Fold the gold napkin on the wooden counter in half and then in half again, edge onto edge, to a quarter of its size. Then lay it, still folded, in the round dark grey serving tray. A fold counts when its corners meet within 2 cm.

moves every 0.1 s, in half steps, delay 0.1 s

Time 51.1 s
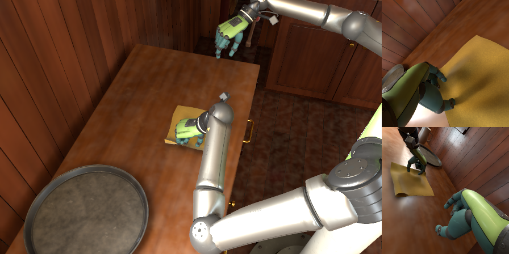C551 R528691498479597486419474447029t515517624i515578625m506543575r490540566l479539560e635661496 L496723422499600500593501463030t515484624i515423625m506457574r490460566l479461560e508692329

L576504483e509514505
L571504483
L562502487499500498500
L550502490t499501501
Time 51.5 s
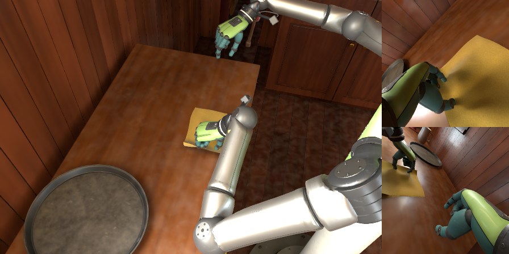C551 R528691498479597486419474447029t515517624i515578625m506543575r490540566l479539560e635661496 L512723419499600500593501463030t515484624i515423625m506457574r490460566l479461560e511695330

L536504492t499500501
L522494495
L510480498
L502476499i500501500
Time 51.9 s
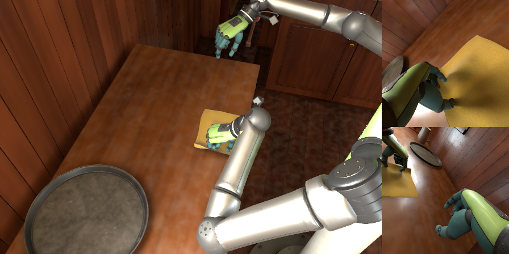C551 R527691498479597486419474447029t515517624i515578625m506543575r490540566l479539560e635661496 L520723417499600500593501463029t515484625i515424625m506457574r490460566l479461560e513698332

L500486500t500500499i499499500
hold
hold
Li500499500
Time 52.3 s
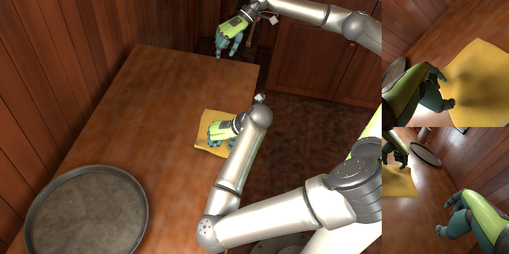C551 R527691498479597486419474447029t515517624i515578625m506543575r490540566l479539560e635661496 L520720417499600500593501463029t515484624i515424625m506457574r490460566l479461560e512697333

hold
hold
L500472500501502502500
L500448500504504505500e485480511
